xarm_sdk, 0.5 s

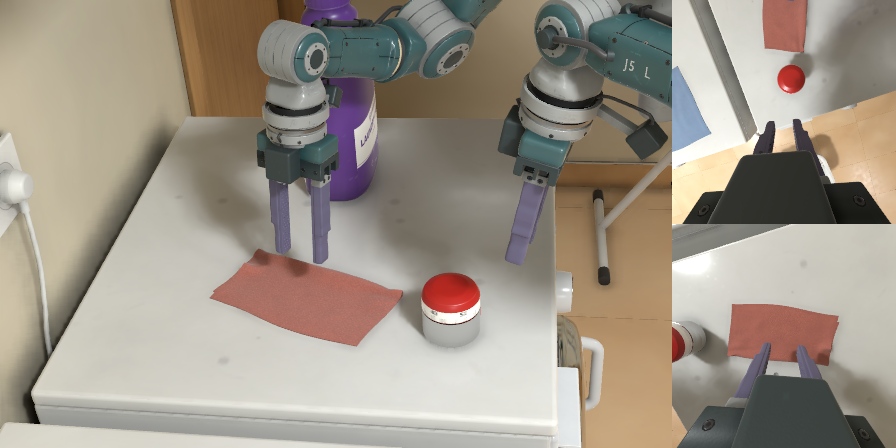R 399 -238 66, 11 5 -99, 41 -91 0, 38. L 295 2 153, 10 -17 -98, -85 -52 0, 26. Camera 872 582 749, -44 -69 -57, -81 58 -8
right.set_servo_cartesian([399.2, -238.5, 65.9, 180.0, -7.1, 24.3])
right.set_gripper_position(405)
left.set_servo_cartesian([295.0, 2.0, 153.1, 179.9, -11.1, -58.6])
left.set_gripper_position(271)

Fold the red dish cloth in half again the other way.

right.set_servo_cartesian([399.7, -234.1, 62.9, 180.1, -6.1, 28.3])
left.set_servo_cartesian([293.1, 16.1, 154.8, 179.9, -9.1, -58.1])
